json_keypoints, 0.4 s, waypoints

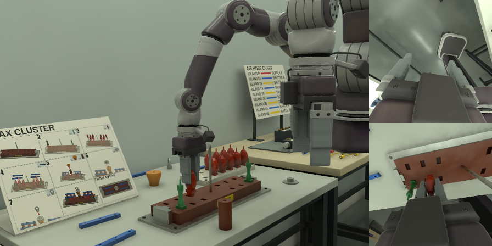R 445 -48 929, 0 -1 -100, -66 -75 1, 24. L 240 410 1092, 1 -1 -100, 0 -100 1, 94. Base. Camera 425 1041 1222, 3 -99 -12, -100 -3 -3
{"right": {"points": [445.1, -47.0, 1048.8, 459.5, -31.9, 928.6, 430.5, -64.8, 929.0]}, "left": {"points": [239.4, 410.9, 1212.4, 240.1, 353.0, 1092.8, 240.2, 467.0, 1092.0]}, "base": [0.0, 0.0, 0.000]}

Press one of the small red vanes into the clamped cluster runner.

{"right": {"points": [440.5, -22.5, 1047.0, 447.0, -15.2, 927.0, 433.8, -30.2, 927.0]}, "left": {"points": [239.5, 410.5, 1212.4, 240.2, 352.7, 1092.9, 240.2, 466.7, 1092.0]}}
